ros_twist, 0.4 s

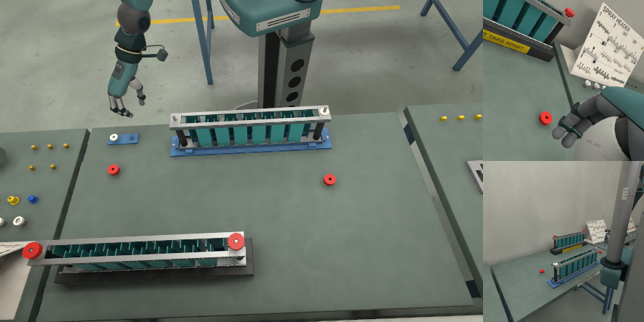R 528 273 168, -1 1 -100, 88 47 -1, 34, tips 15 22 125, 24 71 126, 7 71 125. Base. Camera 420 900 773, -16 -48 -86, -93 38 -4

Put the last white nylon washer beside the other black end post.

twist: {linear: {x: 0.195, y: -0.086, z: -0.106}, angular: {x: 0.00, y: -0.01, z: -0.27}}
gripper: {position: 0.034}
thumb: {thumb_x: 0.000, thumb_y: 0.000, thumb_z: 0.000}
index: {index_x: 0.000, index_y: 0.000, index_z: 0.000}
middle: {middle_x: 0.000, middle_y: 0.000, middle_z: 0.000}
cmd_vel: {linear: {x: 0.000, y: 0.000}, angular: {z: 0.000}}
